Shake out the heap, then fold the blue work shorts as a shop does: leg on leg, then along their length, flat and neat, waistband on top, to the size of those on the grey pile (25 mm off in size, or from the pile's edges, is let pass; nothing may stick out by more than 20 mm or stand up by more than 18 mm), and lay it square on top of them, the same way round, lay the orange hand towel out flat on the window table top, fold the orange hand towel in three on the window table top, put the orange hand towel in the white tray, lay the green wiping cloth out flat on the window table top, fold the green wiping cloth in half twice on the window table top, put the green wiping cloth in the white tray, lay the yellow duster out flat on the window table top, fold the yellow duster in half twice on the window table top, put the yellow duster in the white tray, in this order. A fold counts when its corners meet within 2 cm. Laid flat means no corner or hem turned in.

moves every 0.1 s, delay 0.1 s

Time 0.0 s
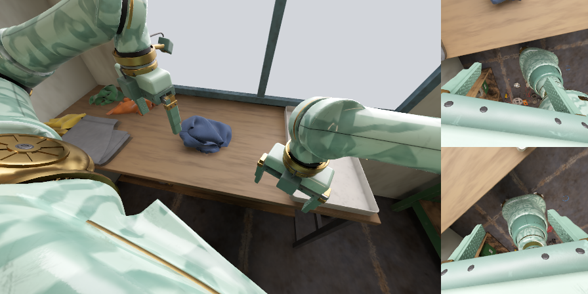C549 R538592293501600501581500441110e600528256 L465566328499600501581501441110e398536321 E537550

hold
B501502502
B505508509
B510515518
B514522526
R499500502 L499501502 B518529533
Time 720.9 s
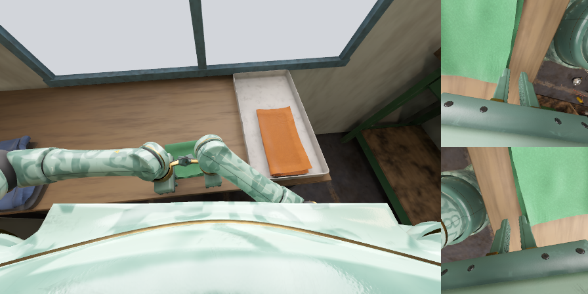C563 R494643292492600500483498599017e557608255 L461643287503600504516503401017e390576275 E500564

R500487504 L495486501498500500500
R500491502499500500500 L496491500
R500495501
R500498500
hold
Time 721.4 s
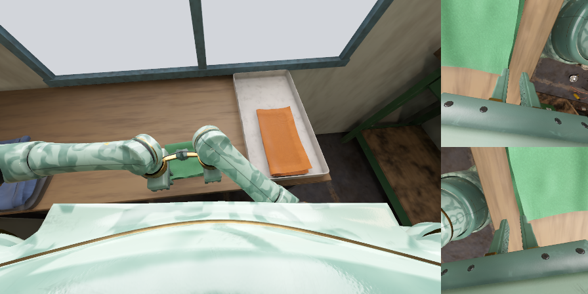C563 R494638293491600498483500599020e553608254 L460638288503600502516501401020e388572275 E500564

L500499500
R500500500500500500506 L500499500500500500506
R499501503501500499500 L500501502
R499502507501501498514 L499504506501500500514
R498504511502501498500 L498506510502501501500
R497507513502502498509 L497508513502502501510
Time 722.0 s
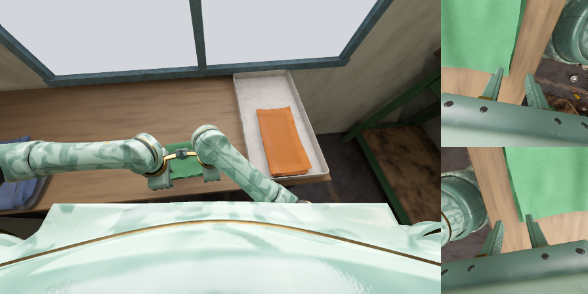C563 R494639295493600499484500599040e552608256 L459639289503600502516502401040e388572275 E500564

R497509513502502498500 L497509513501502501500
R498510512502501498500 L498509510501501501500
R499512508502500498500 L499511506501500501500
R500513502501500498500 L499513503501500502500
R500511499 L500512501
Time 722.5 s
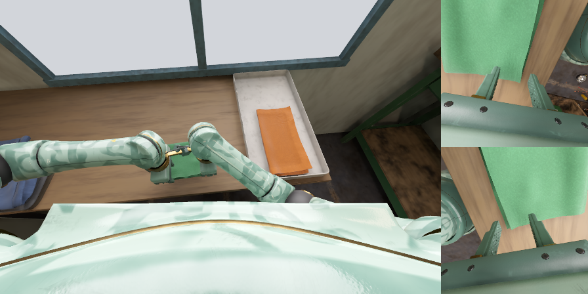C563 R493644301497600502486497599049e552606261 L458644294501600504513504401050e389573276 E500564

R500507499500500500504 L500508500
R500503499 L500504499
R500501499500500500497
hold
hold
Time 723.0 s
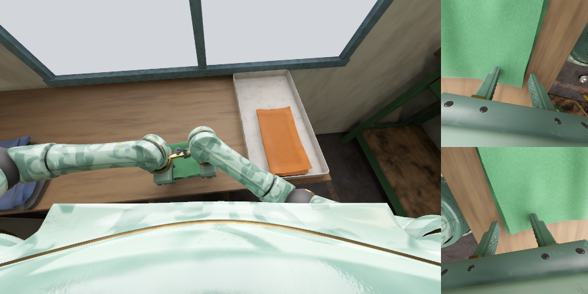C563 R493647301498600503486497599050e553606262 L458648295499600505513505401050e390575276 E500564

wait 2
R500500500 L500500500
R500501500 L500501500
R500502500 L500502500
R500503500 L500502500
R500503500 L500502500
R500502500 L501502500
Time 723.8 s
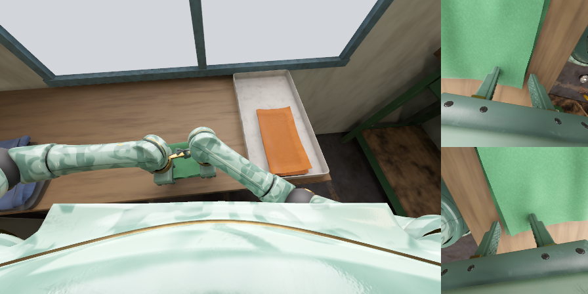C563 R492648301498600502486497599050e553606262 L458649295499600505513505401050e390575275 E500564

R501502500 L501502500
R501503500 L500503500
hold
L500502499
L499503500
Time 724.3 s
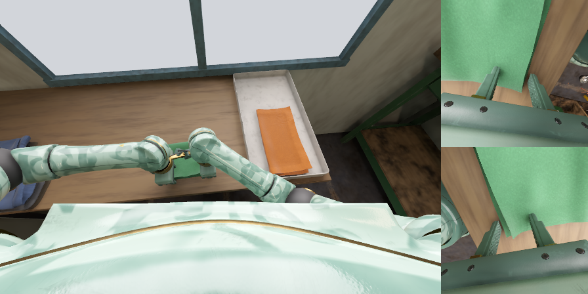C563 R492649301498600503486497599050e553606263 L458650295499600505513505401050e391576275 E500564

hold
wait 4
R500503500501500500494 L499502500499500500494
R500503502503501500500 L499502502
R500503503504501501492 L499502503499500500489
R500502503 L499502503
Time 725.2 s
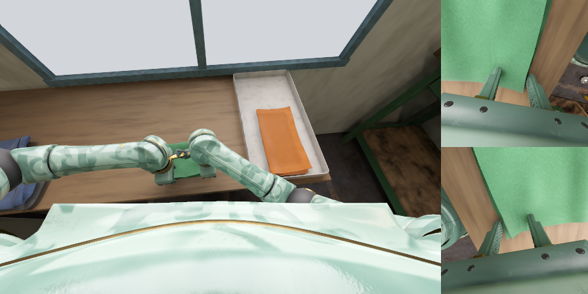C563 R492649301498600506486494599044e554606262 L458650295500600505513505401044e391576275 E500564

R500502503501500500490 L499502503499500500492
R500502504501500500490 L499502504
R500502504501500500494 L499502503500500500494
R500502504501500500500 L499502504
R500502504501500500492 L499502504500500501490
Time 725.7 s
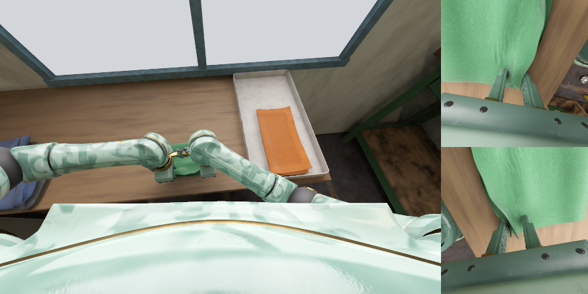C563 R492649303497600509486490599026e555606263 L458650297500600505513505401027e391576276 E500564

R500502504502500500500 L499502505500499501490
R500502504502500500493 L499502504500499500493
R500502504 L499502504500500500500
R500502504501500500493 L498502504500500500492
R500501503501500500493 L498502504500500500492
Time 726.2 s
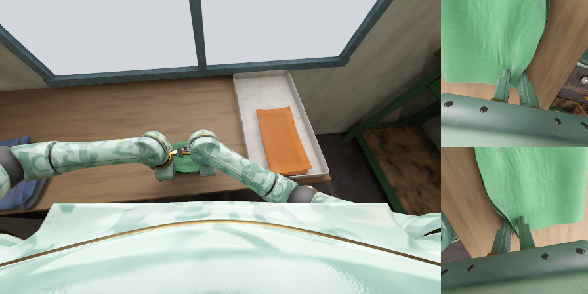C563 R492649305497599512486487598014e555605264 L458650299499600505514505401016e391575277 E500564

R501503502500500500495 L499502503500500500492
R501503502499500500495 L499502502500500500492
L499502501500500500493
R501504501500500499500 L499502501
hold
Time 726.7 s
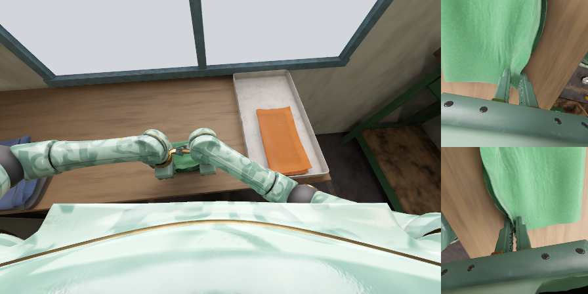C563 R491648306496599513486487598007e555605265 L457650300500600506513505401015e391575277 E500564

R501504501
hold
hold
hold
R502505499499500499490
R502504500 L499501501
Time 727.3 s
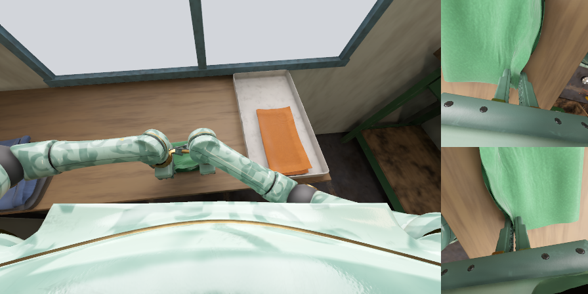C563 R491648306496599514486486598005e555605265 L457650300500600506513505401015e391575277 E500564

R502502500 L499500502500500501500
R502500500 L499496502
R502497501 L499492502
R501493502 L499489503501500500500
R499490504 L499487505502500500500
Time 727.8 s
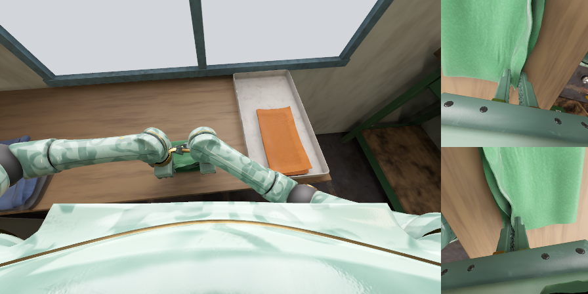C563 R492647306497599513486487598003e555605265 L457648300499600506513506401014e391574277 E500564

R499488507 L500487506502499501500
R499488508 L501487507
R499490507 L501489507501500500500
R499492506 L500492505502500500500
R499495504 L500495504
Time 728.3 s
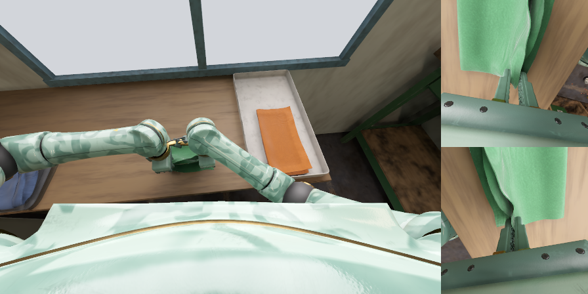C563 R491642309497599513486487598003e552604266 L457641304498600508514508401014e390571279 E500564

L500498502
hold
hold
hold
R501501498502500501500 L500501498503500500500
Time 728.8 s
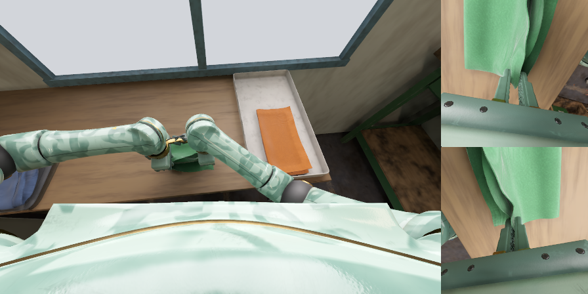C563 R491640311497599513486487598003e551604267 L457640305498600510514510401014e390571279 E500564

R501502496505499502500 L500502497506501501500
R500503495508499502500 L501504496510501501500
R500504494510499503500 L500505494512500501500
R501504494511499504500 L500506493514500501500
R501504494511500504500 L500506494514500501500
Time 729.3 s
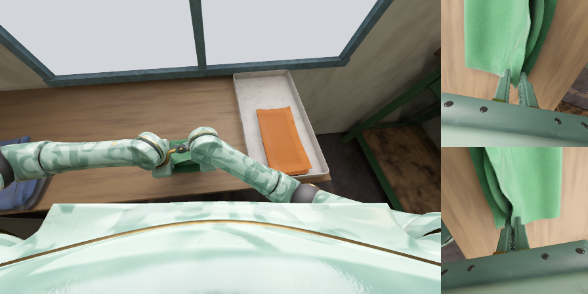C563 R492642308493597525485474596003e557605265 L457642303497597525513525404014e390574276 E500564

R501505494512500503500 L499508494514500501500
R500505495513500502500 L499508495514500501500
R500505495513500502500 L500507495513500502500
R500504496512500502514 L501505496512500502504
R501503497508500501505 L501503497508500501500
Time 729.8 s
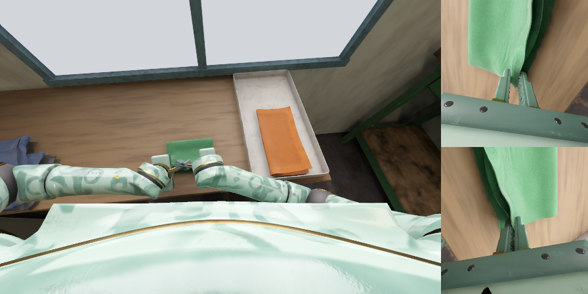C563 R492645306489588546487453587003e565606262 L457646300494588548512548413014e390580269 E500564

R501500497504500501508 L501500497504500500514
R500498497502500500500 L500499498502500500506
R500498497501500500506 L500499498
R500498496499500500500 L501499496499501500500
R501499493497500500500 L501499493498501500507
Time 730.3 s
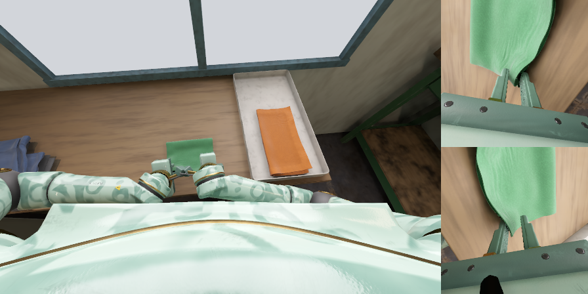C563 R492645304488585551488447584022e567607261 L457646299494584554512554417021e390582266 E500564

R502500489496500499500 L502499489496500500500
R502501486495500499500 L502499486494500500500
R502501484494500499500 L502500484493500499500
R502501484493500499505 L502501485493500499500
R502496488492500499500e495503495 L502497488492500499500
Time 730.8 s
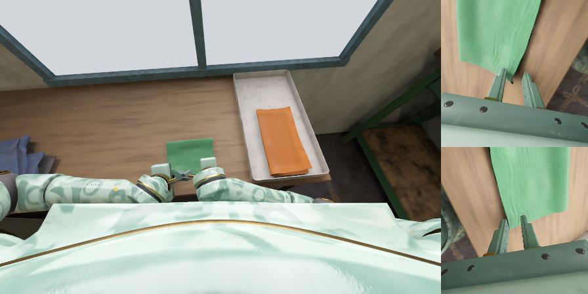C563 R493645298489589543487455589022e567608257 L458646293495589545512546412028e390582265 E500564

R501490492490500499510 L501490492490500499505e497493508
R499483497488500498500 L500483496488499498500
R498480500487500498503 L499479499487499498500
R499482500489500498500 L500481499489500499500
R500487500492500498500 L500485499492500499500
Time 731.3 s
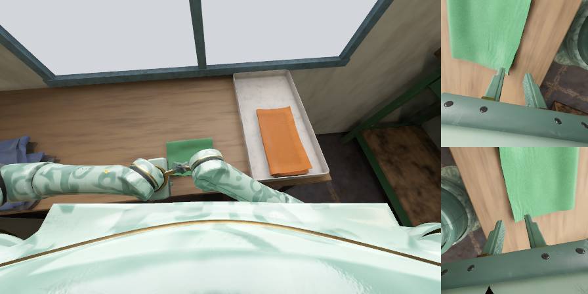C563 R493638295491597525486474596035e559609253 L458639289498596527514527405033e388578269 E500564

R501493499496500499500 L501492499
L500497500499500500505
R500500500
L500500500500500500497
hold
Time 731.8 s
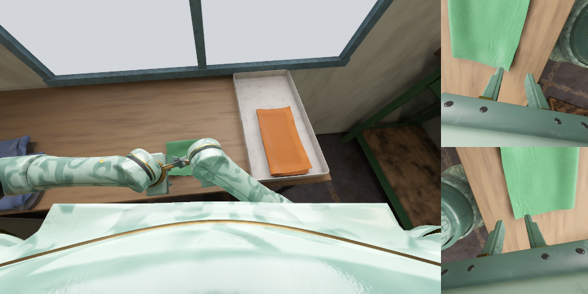C563 R493635295492598519486480597035e553609250 L458636289498598522513522403037e388576271 E500564

hold
hold
R500500506499500500504 L499500507498500500500
R500501514497500499500 L498501516497500500505
R498502523495501499500 L497503527495501500500
R496503529494501499504e490491528 L497504534494501499504
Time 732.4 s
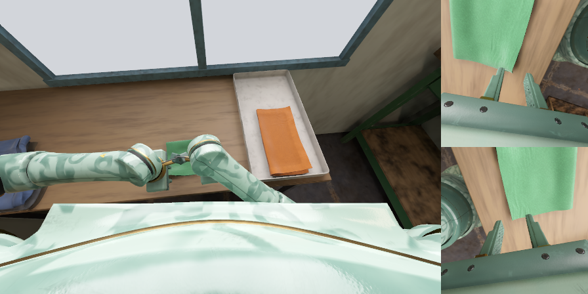C563 R493635298493598518485482597039e552608252 L458636292498598520514520403039e388575272 E500564

R496503533493501499500 L497503537493500499500
R497502534493501499504 L497503537493500499504
R497501533493501499500 L497503537493501499500
R497501533494500499503 L497502536493501499503
R496502533494500499500 L496502535494501499500
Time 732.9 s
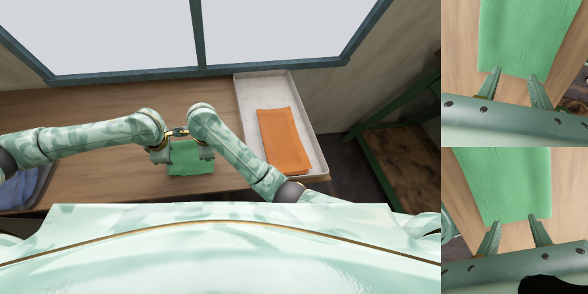C563 R491637315496600505487495599047e545602267 L456638311500600507512507401047e391571280 E500564

R497502533494501499500 L496502533494500499500
R497501526495501500500 L497502526495500499500
R498500518497501500500 L498502518497500499500
R500500509499500500500 L499501509499500500500
R500500503500500500505 L499500503500500500505
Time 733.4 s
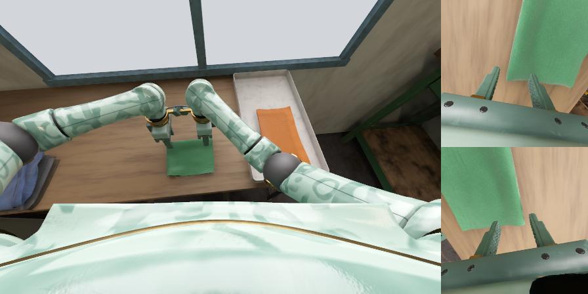C563 R489638329498600494488506599050e539592281 L454640327502600496512496401050e397570286 E500564

hold
R500499499501500500497 L500500499500500500497
hold
R501500499500500500500
hold
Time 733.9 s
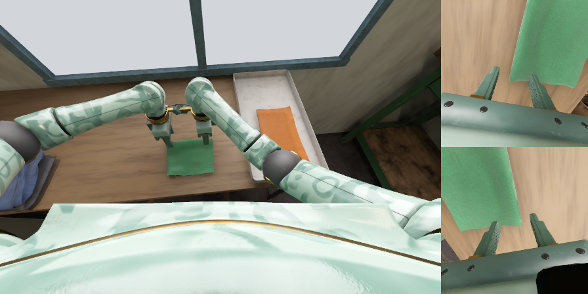C563 R489638330498600494488505599052e539591282 L454640328502600496511496401052e397570287 E500564

hold
R500499500
R500500500500500500503
R500502499 L500502499
R500505498500500500495 L500505498500500500503
R501509497 L499508497500500501500
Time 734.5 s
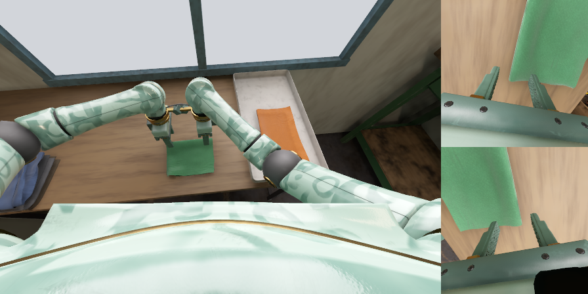C563 R489639330498600494488506599055e539591282 L454640327502600496511496401052e397570287 E500564

R501512497499500499500 L499510496500500501496
R501513497 L501512496
R500512497500500499500 L501512497500500501500
R500511497 L501509498
R500507498500500500503 L500506498
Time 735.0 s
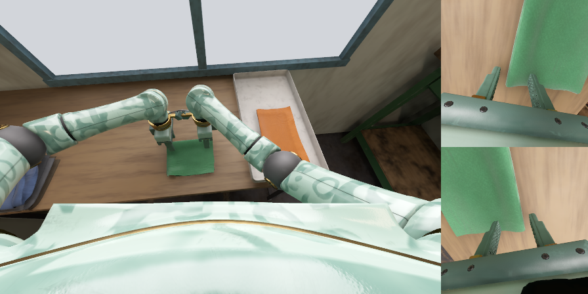C563 R489645329499600493488507599050e540592282 L454646326501600495512495401049e399573286 E500564

R500503499 L500503499
R500501499500500500496
hold
hold
hold
